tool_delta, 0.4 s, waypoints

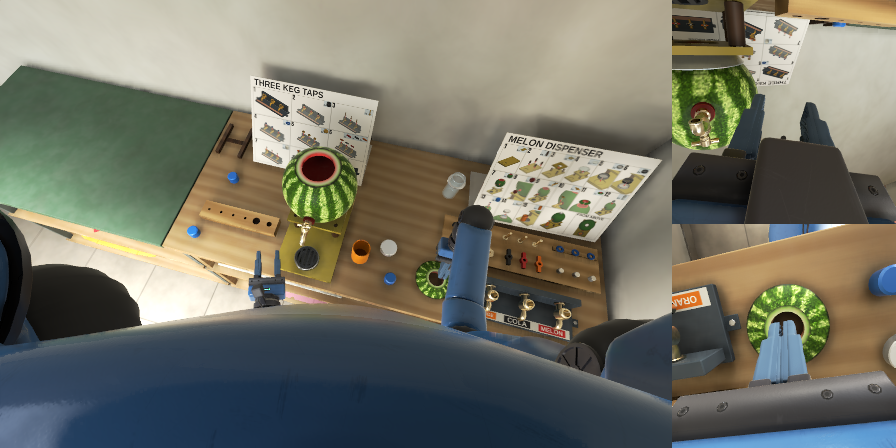R 315 872 230, -9 94 -33, -96 0 27, 2. L -195 832 268, -10 12 99, -99 -14 -8, 40. Base. Camera 962, 0 91 41, 100 0 0

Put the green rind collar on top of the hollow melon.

R482501536500499501504 L499500501 B500500500
